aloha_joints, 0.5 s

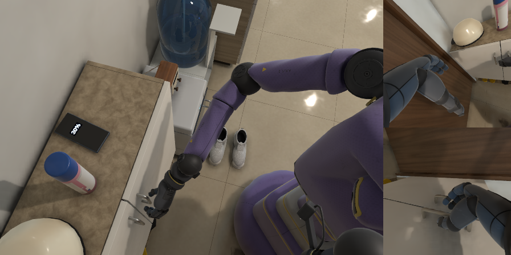R joints 39 44 -60 78 17 -22 -12, 590 -326 858, 58 -40 -71, 57 82 0, 30, tips 17 18 105, 26 64 106, 7 64 106. L joints 113 6 -87 92 74 -92 85, 473 -43 1251, 0 0 -100, -100 0 0, 83, tips 17 11 104, 26 -92 107, 7 -92 107. Torso joints 435. Camera 571 -144 1841, -20 -32 -93, -87 49 2
[1.979, 0.108, -1.522, 1.614, 1.288, -1.601, 1.492, 1.00, 0.017, 0.011, 0.104, 0.026, -0.092, 0.107, 0.007, -0.092, 0.107, 0.680, 0.769, -1.049, 1.365, 0.300, -0.392, -0.209, 0.36, 0.017, 0.018, 0.105, 0.026, 0.064, 0.106, 0.007, 0.064, 0.106, 0.435]

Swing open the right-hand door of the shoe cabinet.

[1.980, 0.109, -1.522, 1.614, 1.288, -1.602, 1.492, 1.00, 0.017, 0.011, 0.104, 0.026, -0.092, 0.107, 0.007, -0.092, 0.107, 0.691, 0.759, -1.061, 1.327, 0.311, -0.367, -0.219, 0.18, 0.016, 0.019, 0.106, 0.026, 0.057, 0.107, 0.007, 0.057, 0.107, 0.435]
